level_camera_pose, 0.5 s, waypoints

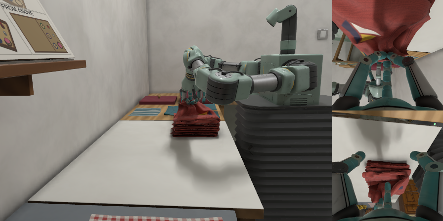R 139 238 1466, 0 99 -17, 85 -9 -51, 110, tips 0 -63 147, 55 32 147, -54 31 146. L 108 215 1299, -1 80 59, -83 32 -45, 3, tips 0 7 148, 9 -6 148, -8 -7 148. Base. Camera 368, 0 20 98, 100 2 0
R535560616500599483585491449110t500500500i500500500m500500500 L527554575499580559417532455003t500500500i500500500m500500500 B500500500

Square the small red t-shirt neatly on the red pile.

R536561620499596471585486450109m499500500 L526555579499587549417527452001t500486493i484510490m517512489
